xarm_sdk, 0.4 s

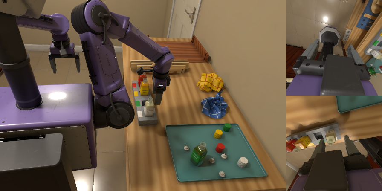R 278 -442 177, 1 0 -100, -99 10 -1, 66. L 422 -40 249, 0 0 -100, 0 -100 0, 94. Base. Camera -415 -202 801, 74 -19 -65, -18 -98 8
right.set_servo_cartesian([277.6, -441.5, 176.9, -179.5, 0.3, -95.7])
right.set_gripper_position(594)
left.set_servo_cartesian([421.5, -39.8, 249.0, 180.0, 0.0, 0.0])
left.set_gripper_position(850)
base.move(0.0, 0.0, 0.0)

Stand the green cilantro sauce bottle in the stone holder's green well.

right.set_servo_cartesian([182.2, -512.5, 183.3, -179.9, 0.5, -120.6])
left.set_servo_cartesian([421.5, -41.1, 249.2, 180.0, 0.0, 0.0])
